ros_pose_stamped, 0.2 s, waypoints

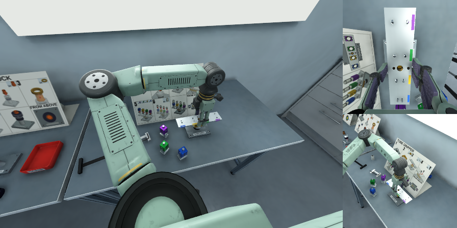R 575 -238 91, 0 1 -100, -100 -1 0, 56. Base. Head -12 48. Camera 233 -17 546, 65 -14 -74, -21 -98 0
pose: {position: {x: 0.5749, y: -0.2376, z: 0.0910}, orientation: {x: -0.710, y: 0.704, z: 0.001, w: 0.003}}
gripper: {position: 0.0558}
base: {forward: 0.0000, left: 0.0000, turn_left: 0.000}
head: {pan: -0.211, tilt: 0.837}

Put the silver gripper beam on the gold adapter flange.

pose: {position: {x: 0.5749, y: -0.2376, z: 0.0890}, orientation: {x: -0.710, y: 0.704, z: 0.001, w: 0.003}}
gripper: {position: 0.0436}
base: {forward: 0.0000, left: 0.0001, turn_left: 0.000}
head: {pan: -0.212, tilt: 0.836}
